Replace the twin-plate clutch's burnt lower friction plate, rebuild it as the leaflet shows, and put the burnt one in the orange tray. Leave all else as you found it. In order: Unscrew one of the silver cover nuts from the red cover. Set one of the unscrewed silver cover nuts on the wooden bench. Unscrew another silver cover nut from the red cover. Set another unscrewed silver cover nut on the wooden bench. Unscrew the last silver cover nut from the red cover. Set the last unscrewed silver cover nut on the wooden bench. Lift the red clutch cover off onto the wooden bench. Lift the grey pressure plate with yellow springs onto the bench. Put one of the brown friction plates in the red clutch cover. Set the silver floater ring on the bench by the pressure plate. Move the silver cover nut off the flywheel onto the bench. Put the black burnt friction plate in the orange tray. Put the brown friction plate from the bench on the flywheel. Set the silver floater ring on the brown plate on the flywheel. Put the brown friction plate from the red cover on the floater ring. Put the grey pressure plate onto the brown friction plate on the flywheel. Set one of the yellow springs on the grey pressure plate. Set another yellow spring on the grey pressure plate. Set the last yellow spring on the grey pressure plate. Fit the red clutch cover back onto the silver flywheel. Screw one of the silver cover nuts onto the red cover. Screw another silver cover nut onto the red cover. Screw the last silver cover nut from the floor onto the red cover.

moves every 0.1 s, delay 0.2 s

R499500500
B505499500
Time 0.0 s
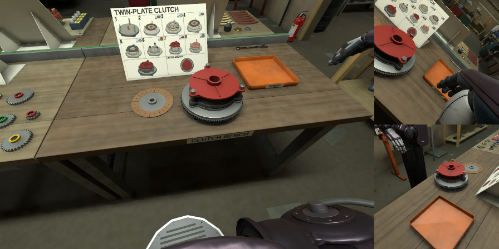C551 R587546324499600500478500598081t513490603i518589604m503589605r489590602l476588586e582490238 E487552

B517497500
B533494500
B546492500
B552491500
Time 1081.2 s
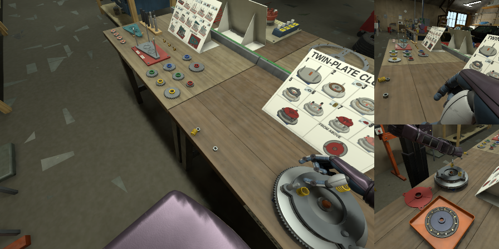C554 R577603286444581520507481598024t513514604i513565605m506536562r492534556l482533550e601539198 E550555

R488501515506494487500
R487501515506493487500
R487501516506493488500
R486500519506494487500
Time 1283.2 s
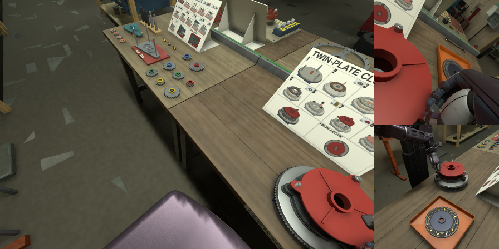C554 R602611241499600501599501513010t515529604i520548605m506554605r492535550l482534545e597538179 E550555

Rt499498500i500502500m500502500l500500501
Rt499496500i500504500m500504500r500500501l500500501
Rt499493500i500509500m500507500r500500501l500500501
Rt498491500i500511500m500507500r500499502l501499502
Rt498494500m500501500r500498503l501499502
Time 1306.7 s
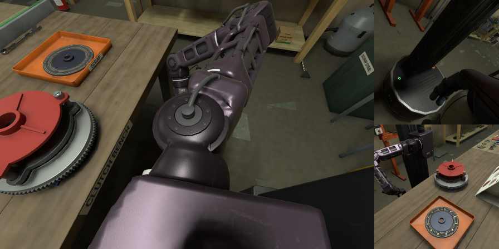C559 R496632344499600501520501402029t512518604i520560606m505560605r492534556l482533550e535546343 E420560

R500520499e499520500
R499519499e500519501
R499520500e499520501
R499520499e500522500
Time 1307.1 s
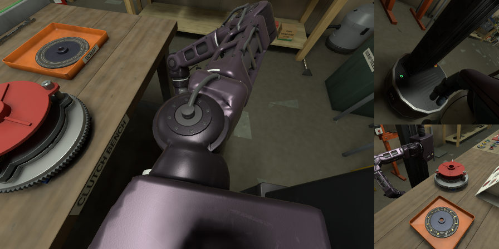C559 R496632345499600501520501402029t512518604i520560606m505560605r492534556l482533550e535547343 E420560

R499522499e500523500
R500523499e500523500
R500523500e499523500
R499520500e500522500
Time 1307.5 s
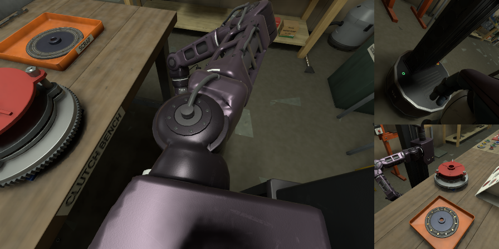C559 R496632344499600501520501402029t512518604i520560606m505560605r492534556l482533550e535547343 E420560

R499520499e500521500
R499521499e499521500
R500519499e500519501
R500518500e500520500
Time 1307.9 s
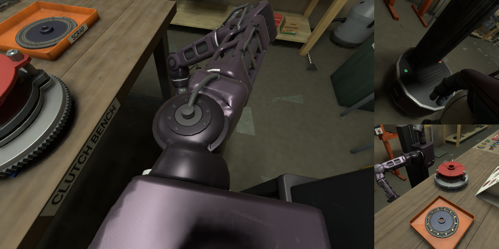C559 R496632344499600501520501402029t512518604i520560606m505560605r492534556l482533550e535546343 E420560

R500520499e500521500
R499521499e499522500
R499520499e499521501
R499520500e499521500
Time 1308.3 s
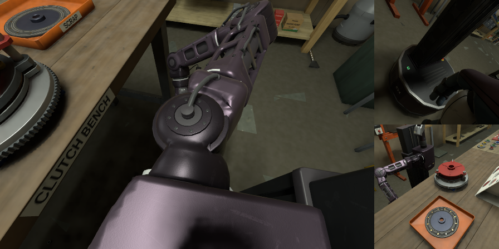C559 R497632344499600501520501402029t512518604i520560606m505560605r492534556l482533550e535546343 E420560

R499520500e500520501
R500520500e500521500
R500519499e501522499
R500516499e502521499
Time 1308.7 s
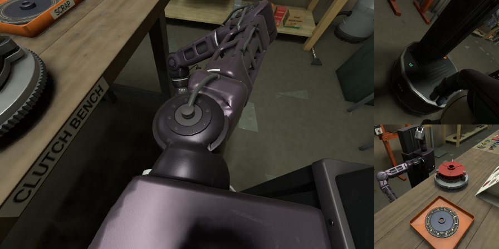C559 R496632345499600501520501402029t512518604i520560606m505560605r492534556l482533550e535546343 E420560

R499513499e502518499
R499510499e500512500
R500507499e500508501
R500503500
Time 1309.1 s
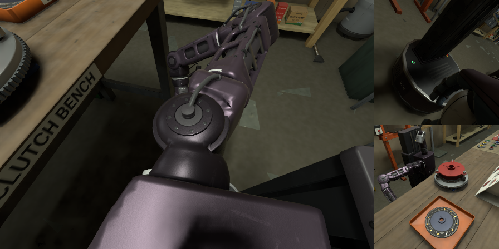C559 R496630345499600501520501402029t512518604i520560606m505560605r492534556l482533550e536546343 E420560

hold
hold
hold
hold
R499502499
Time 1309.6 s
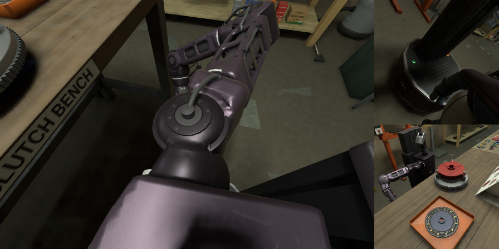C559 R497630345499600501520501402029t512518604i520560606m505560605r492534556l482533550e536547342 E420560

R499505499e499506500
R500510499e500511500
R500514500e500515500
R500518500e498517501
R500521499e497518502
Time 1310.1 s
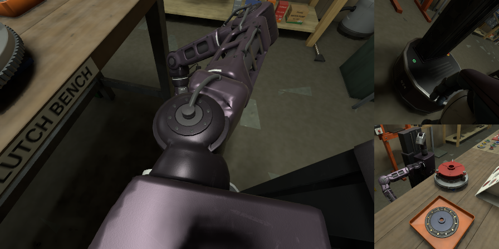C559 R496631345499600501520501402029t512518604i520560606m505560605r492534556l482533550e536547343 E420560

R500523499e497519502
R499522500e498521501
R499521500e499522500
R499521499e500521500
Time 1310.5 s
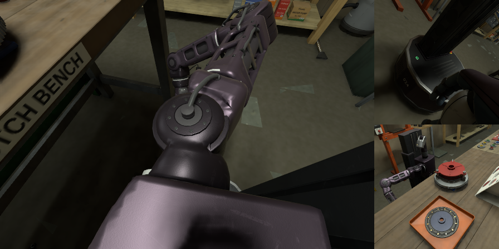C559 R497632345499600501520501402029t512518604i520560606m505560605r492534556l482533550e535548343 E420560

R500519499e500520500
R500518500e500520500
R500519500e500520500
R499520500e499521500
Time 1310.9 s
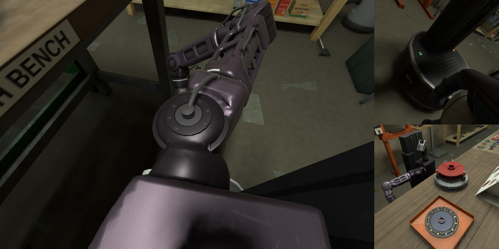C559 R496632345499600501520501402029t512518604i520560606m505560605r492534556l482533550e535548343 E420560

R499518499e500518501
R500517499e500518500
R500520499e499520500
R500520500e500521500
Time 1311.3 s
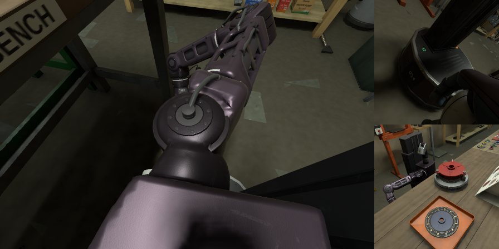C559 R496632345499600501520501402029t512518604i520560606m505560605r492534556l482533550e535548343 E420560

R500519500e500520500
R500519500e499520500
R499516500e500517501
R499518500e499518501
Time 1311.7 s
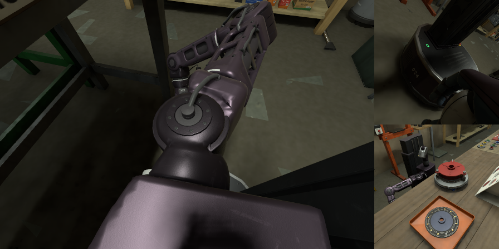C559 R497632345499600501520501402029t512518604i520560606m505560605r492534556l482533550e535548343 E420560

R500520499e500521500
R500522499e500523500
R500522500e500523500
R500523500e499523501
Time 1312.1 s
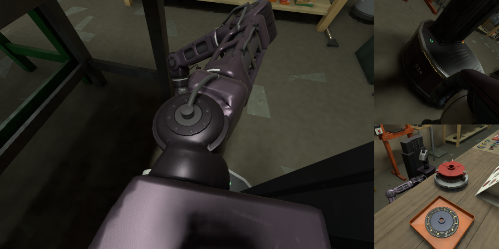C559 R496632345499600501520501402029t512518604i520560606m505560605r492534556l482533550e535547343 E420560

R499522500e499523500
R500522499e500523500
R500521500e500522500
R500520500e500521500
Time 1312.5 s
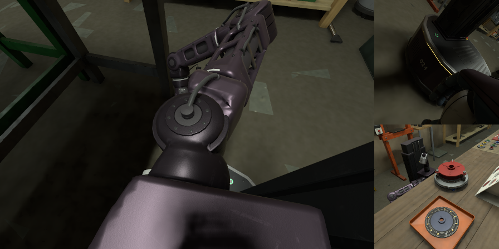C559 R496632345499600501520501402029t512518604i520560606m505560605r492534556l482533550e535547343 E420560

R499520500e499521500
R500520499e499521501
R500520500e499520500
R500518500e500519500
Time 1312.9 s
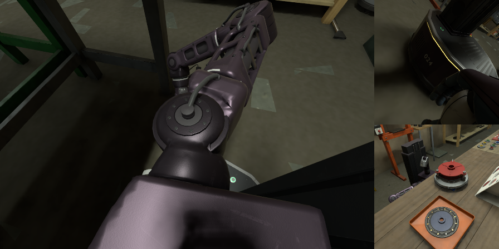C559 R496632345499600501520501402029t512518604i520560606m505560605r492534556l482533550e535548343 E420560

R499517500e500518500
R500517499e500518500
R500516499e500518500
R500513500e502516499
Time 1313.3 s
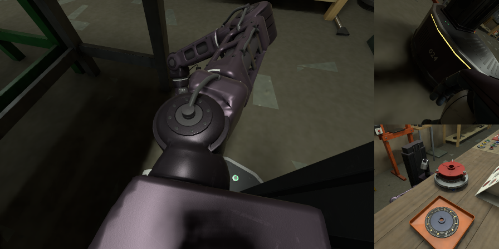C559 R496632345499600501520501402029t512518604i520560606m505560605r492534556l482533550e535547343 E420560

R500508500e503514499
hold
R500501499
hold
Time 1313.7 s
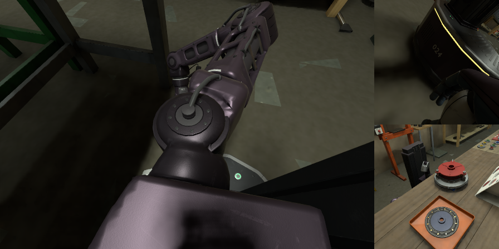C559 R496631345499600501520501402029t512518604i520560606m505560605r492534556l482533550e536547343 E420560

hold
hold
E505498
E523492
E550482
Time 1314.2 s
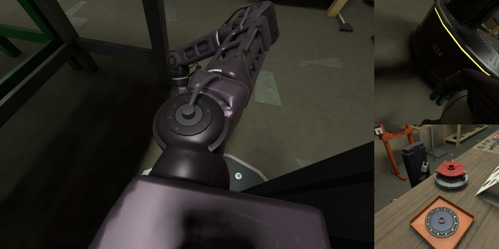C559 R497630345499600501520501402029t512518604i520560606m505560605r492534556l482533550e536547343 E420560

E582471
E612460
E637451
E654445
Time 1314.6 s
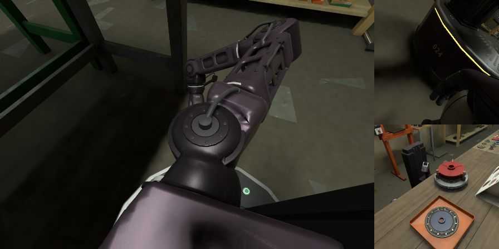C556 R515631342500600501504501400029t512518604i520560606m505560605r492534556l482533550e553548333 E429557

E662443
E659444
E648448
E628455
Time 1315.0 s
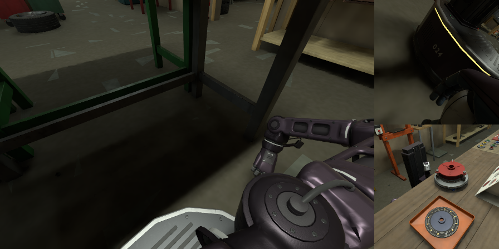C541 R580636301501600501439501421029t512518604i520560606m505560605r492534556l482533550e604552269 E470542

E601465
E568476
hold
hold
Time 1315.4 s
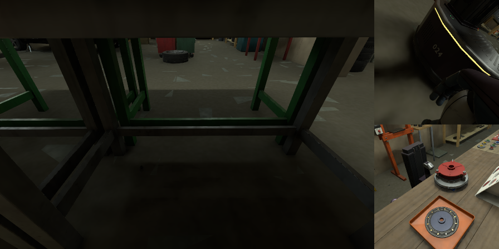C531 R603639251501600501409501459029t512518604i520560606m505560605r492534556l482533550e610556212 E498533

hold
hold
hold
hold
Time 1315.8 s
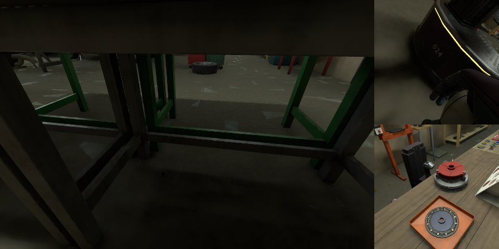C529 R605640237501600501404501471029t512518604i520560606m505560605r492534556l482533550e607557197 E505530

hold
B500500502
B500500508
B500500517
B500500527
B500500536
B500500545
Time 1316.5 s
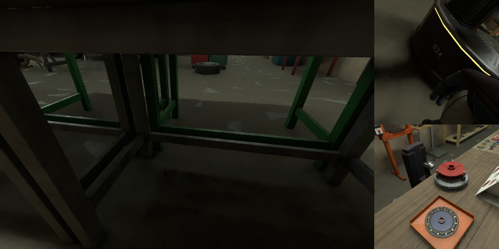C529 R605640237501600501404501471029t512518604i520560606m505560605r492534556l482533550e607557198 E505530

B500500552
B500500560
B500500566
B500500571
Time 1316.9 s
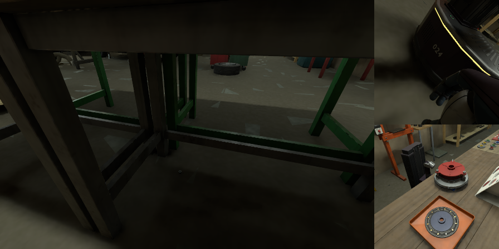C529 R605640237501600501404501471029t512518604i520560606m505560605r492534556l482533550e607557197 E505530

B500500575
B500500580
B500500582
B500500584
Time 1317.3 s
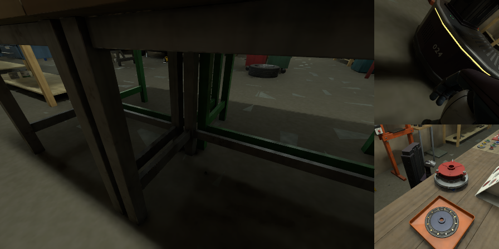C529 R605640237501600501404501471029t512518604i520560606m505560605r492534556l482533550e607557200 E505530

B500500584
B500500583
B500500582
B500500579
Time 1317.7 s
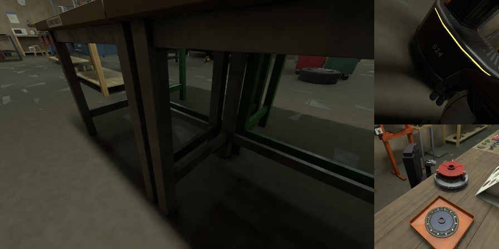C529 R605640237501600501404501471029t512518604i520560606m505560605r492534556l482533550e607557197 E505530

B500500575
B500500570
B500500565
B500500558
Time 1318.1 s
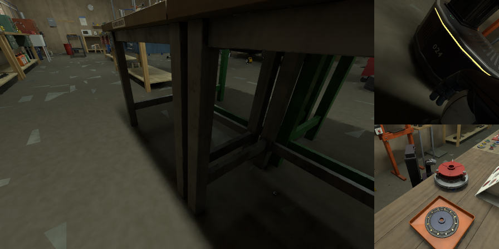C529 R605640237501600501404501471029t512518604i520560606m505560605r492534556l482533550e607557197 E505530

B500500551
B500500543
B500500534
B500500525
